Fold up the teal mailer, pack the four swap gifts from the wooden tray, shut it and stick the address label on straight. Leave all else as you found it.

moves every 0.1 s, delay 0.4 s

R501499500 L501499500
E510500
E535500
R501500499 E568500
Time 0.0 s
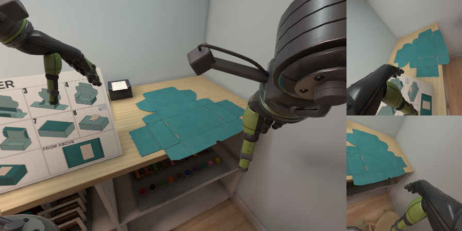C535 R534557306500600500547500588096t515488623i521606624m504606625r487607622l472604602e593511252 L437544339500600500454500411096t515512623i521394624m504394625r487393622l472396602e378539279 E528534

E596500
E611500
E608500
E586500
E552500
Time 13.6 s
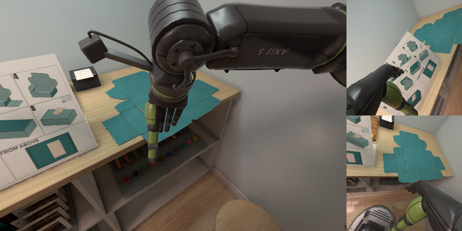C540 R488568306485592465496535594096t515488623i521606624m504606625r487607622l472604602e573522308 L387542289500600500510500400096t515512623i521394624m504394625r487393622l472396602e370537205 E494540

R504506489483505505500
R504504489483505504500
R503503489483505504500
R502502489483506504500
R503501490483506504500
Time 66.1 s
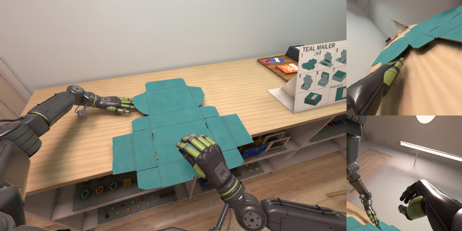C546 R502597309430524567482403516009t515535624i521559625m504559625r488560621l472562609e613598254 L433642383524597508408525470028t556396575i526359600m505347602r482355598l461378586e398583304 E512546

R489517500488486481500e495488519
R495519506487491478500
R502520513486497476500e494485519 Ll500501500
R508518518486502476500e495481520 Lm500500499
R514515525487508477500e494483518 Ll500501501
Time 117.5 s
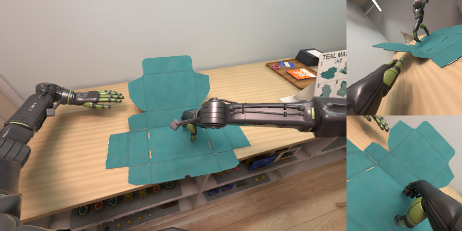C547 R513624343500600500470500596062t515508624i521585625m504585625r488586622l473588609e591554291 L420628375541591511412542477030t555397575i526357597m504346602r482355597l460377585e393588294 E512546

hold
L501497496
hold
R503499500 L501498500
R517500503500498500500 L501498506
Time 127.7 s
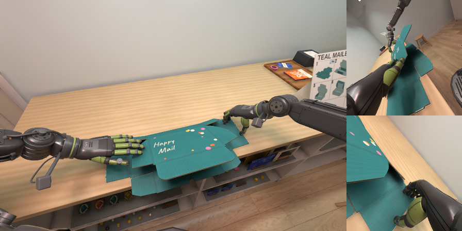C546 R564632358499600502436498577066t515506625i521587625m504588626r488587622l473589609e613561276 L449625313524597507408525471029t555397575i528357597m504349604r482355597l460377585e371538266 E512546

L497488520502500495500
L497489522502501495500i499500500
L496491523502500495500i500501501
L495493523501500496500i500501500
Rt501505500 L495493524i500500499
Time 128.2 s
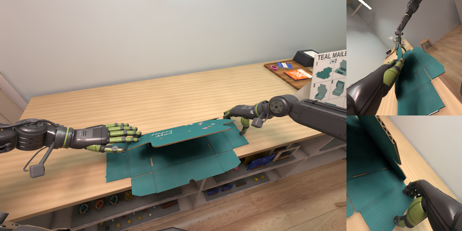C546 R564632358499600502436498577066t515506624i521587625m504588626r488587622l473589609e613562276 L448618318532594510410534471030t555397575i528357598m504347602r482355597l460377585e369540263 E512546

L495495524
L495495525501500500500
L494496526
L494498527500499499500
L495499522
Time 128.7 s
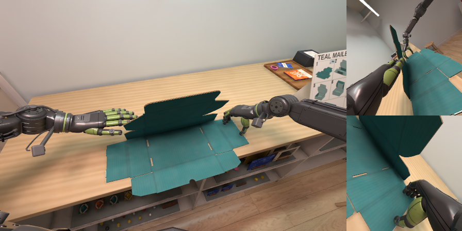C546 R564632358499600502436498577066t515506624i521587625m504588626r488587622l473589609e613561276 L445613331540591513413542473029t555397575i527358598m504347602r482355597l460377585e369548265 E512546

L498498511
hold
Rt500505501
Li500501501
L500500503
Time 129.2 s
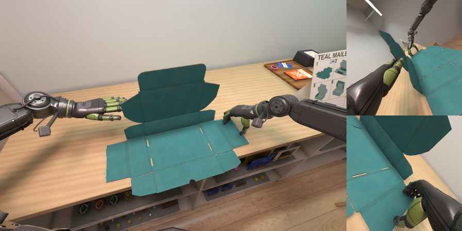C546 R564632358499600502436498577066t515506624i521587625m504588626r488587622l473589609e613561276 L441612346541590513414543472030t555397575i527357597m504347602r482355597l460377585e370569269 E512546

L498502510i500501502
L497503515i500499500
L497502517i500499499
L497501514
L499500507
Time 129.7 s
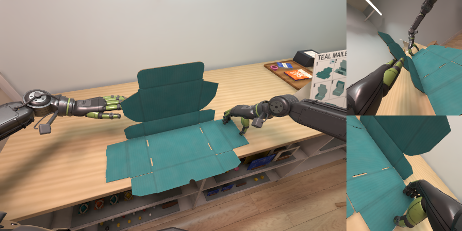C546 R564632358499600502436498577066t515506625i521587625m504588626r488587622l473589609e613561276 L441612347541590513414543472029t555397575i527358597m504347602r482355597l460377585e370570269 E512546

hold
Rt500505500
hold
L500500502
Rt500505500 L499503508
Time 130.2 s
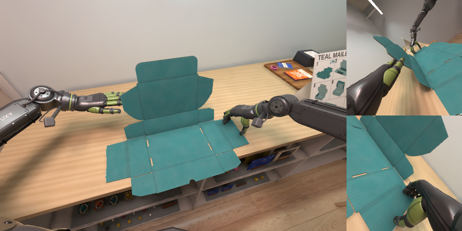C546 R564632358499600502436498577066t515506625i521587625m504588626r488587622l473589609e613561275 L439613354541590513414543472030t555397575i527357597m504347602r482355597l460377585e374578274 E512546

L497506514
L496507516
L497505513
L500501506
hold
L501499499
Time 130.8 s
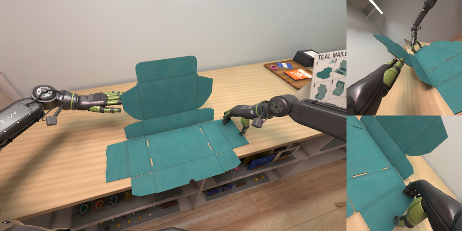C546 R564632358499600502436498577066t515506624i521587625m504588626r488587622l473589609e613561276 L438615357541590513414543472030t555397575i527357597m504347602r482355597l460377585e376581277 E512546

hold
hold
L504495490
L507491480
L508490476
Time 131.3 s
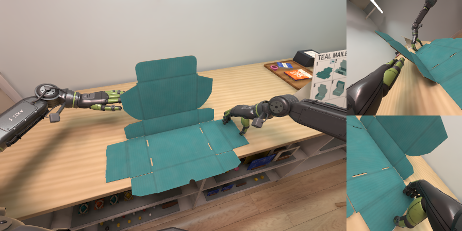C546 R564632358499600502436498577066t515506624i521587625m504588626r488587622l473589609e613561275 L437616361541590513414543472030t555397575i527357597m504347602r482355597l460377585e378583279 E512546

L509493475
L509495475
L509496475i500500501
L510498474500501501500
L511501473500501502500i501500500
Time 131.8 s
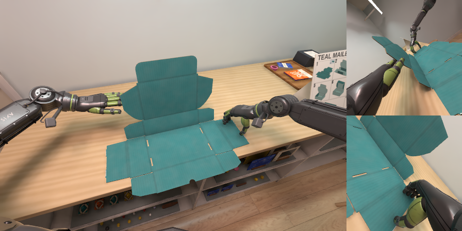C546 R564632358499600502436498577066t515506624i521587625m504588626r488587622l473589609e613561276 L439614353541590513414543472030t555397575i527357597m504347602r482355597l460377585e374578274 E512546

L510503472499500502500i501502501
L509505471499500502500e499456496
L508507472499500502500i501500499
Rt500506501 L506508474499500502500i501499499
L506509475499501504500
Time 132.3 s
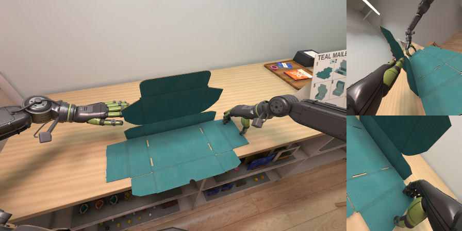C546 R564632358499600502436498577066t515506624i521587625m504588626r488587622l473589609e613562276 L444613339539591513413542473030t555397575i526357597m504347602r482355597l460377585e369562267 E512546

L506510477499501505500i501499500
L506512479498500506500i501500501
Rt500505500 L505514481498500506500
L504515485498501506500i501501501
L503516490498501506500i500502502
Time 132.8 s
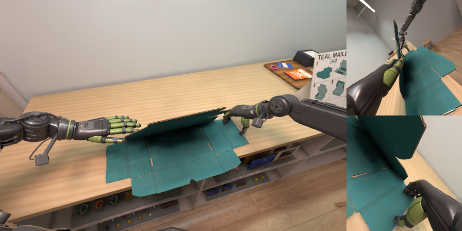C546 R564632358499600502436498577066t515507625i521587625m504588626r488587622l473589609e613561276 L447617326535593512412537472030t555397575i526357596m504347602r482355597l460377585e369544265 E512546

L504517497498500506500
L506517503498500505500i500501501
Rt500504500 L507517507499500505500
L509517509499500505500m500500501
L511516508m500501502
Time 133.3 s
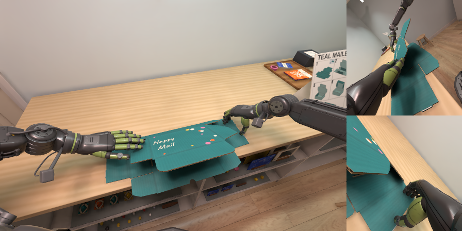C546 R564632358499600502436498577065t515507625i521587625m504588626r488587622l473589609e613561276 L449626317524597508408525471030t555397575i527356596m504347602r482355597l460377585e370541267 E512546

L511516507i499503503
Rt507506501 L510516506i499502502m499506507
Rt509507501 L509516506i499500500m499507508
Rt510507501 L507513503m498507509r501502503
Rt511507501 Lm497510513
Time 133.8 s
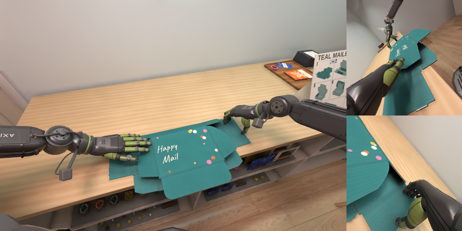C546 R564632358500600502436498576068t508505624i521587625m504588626r488587622l473589609e613562276 L453635320521598507407522471033t555397575i528356596m505342596r482355596l460377585e373546277 E512546

Rt512507501 Lm497512515r502504505
Rt513507501 Lm497513516r502505506l501503504
Rt513507501 L503507500m497513516
L502499497m496514517r503505506l501503504
Rt512506500 L501490494496501506500m496515517
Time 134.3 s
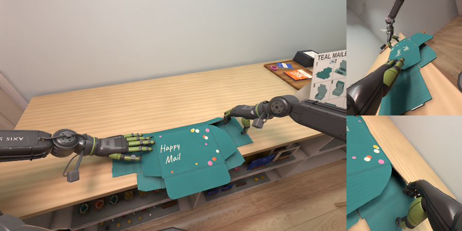C546 R564632358500600503435498576067t510505624i521587625m504588626r488587622l473589609e614562276 L455638323524597510408526471034t555397575i527356596m506339592r481352594l459375583e373552279 E512546

L499484493497501505500r504504504e504474502
L496481493498502504500m498513513r505502502l501500500
L492480495499501501500m500510509r500499499l500499499
Rt508506501 L491481496499501499500m502507507r498497497l500499498
L492481498500501497500m502505504r498497497
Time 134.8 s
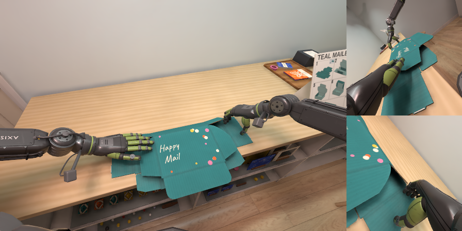C546 R564632358500600502435498576066t516506624i521587625m504588626r488587622l473589609e613561275 L455634320523597509408525471030t555397575i527357597m503346602r482357600l460378587e372549277 E512546

Rt506506501 L494482499501500497500m503502502
L496483503501500496500m502500500
Rt506506500 L496484507501500496500m502497498
L496485513501500496500m502496497
Rt505506500 L496487518501500496500m501493493
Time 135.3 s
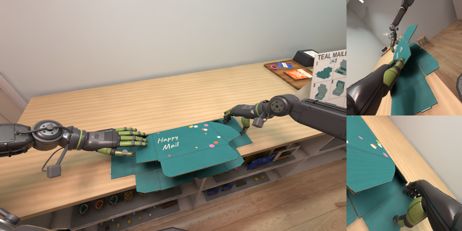C546 R564632358500600502435498576066t517506625i521587625m504588626r488587622l473589609e613562275 L452625319526596508408527472025t555397575i527357597m502357613r483356598l461378586e370545269 E512546

L495489521501500496500m500493493
Rt504506500 L494490522501500496500m499493493
L496492523501501497500
L497493523501501498500m500498498
Rt504505500 L495494524501500498500m500499498
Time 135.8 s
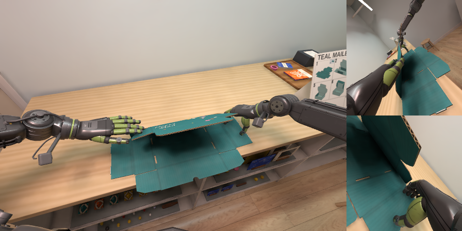C546 R564632358499600502435498576066t517507625i521587625m504588626r488587622l473589609e613562276 L450616326534593511411536472027t555397575i526357597m505352608r483355597l460377585e369545266 E512546

L494494526501499498500m500500499
L494496525501499498500
Rt504506501 L495499522501500498500
Rt503506501 L496500520
L496500518
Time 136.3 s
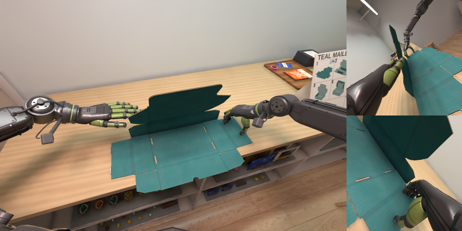C546 R564632358499600502435498576066t516506624i521587625m504588626r488587622l473589609e613561275 L447612339539591512413541474030t555397575i526357597m504346602r483355597l460377585e368562267 E512546

L495500517
L495501517
L495502517
L495502515
Rt503506500 L497501508
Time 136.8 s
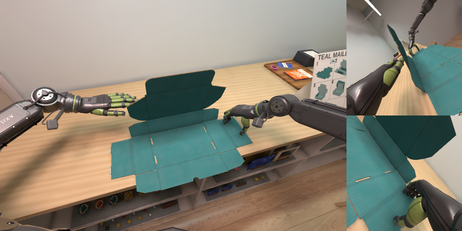C546 R564632358499600502436498576066t516506625i521587625m504588626r488587622l473589609e613561275 L444612351541590513414543474030t555397575i526357597m504347601r483355597l460377585e373578273 E512546

hold
Rt502507500
L501499499
R500506496t501504500i500499500r500498500l500498500
R503501494t500509500i500495500m500498499
